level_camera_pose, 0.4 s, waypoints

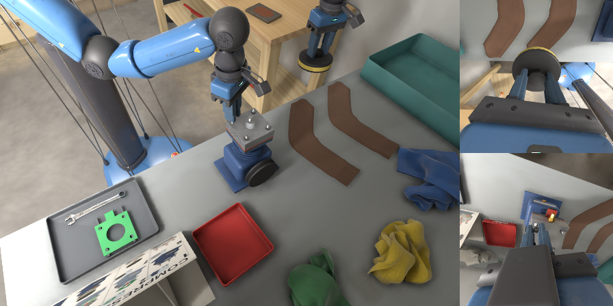R 7 494 463, 3 100 -1, 54 -1 84, 12. L 268 483 714, 0 100 0, -93 0 -37, 36. Base. Camera 1589, 0 82 57, 100 0 0
R502623366503600499554499584012 L567621429500600500407500463036 B500500500

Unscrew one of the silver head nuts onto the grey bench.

R493623368513599497589489545000 L567620429500600500407500463000
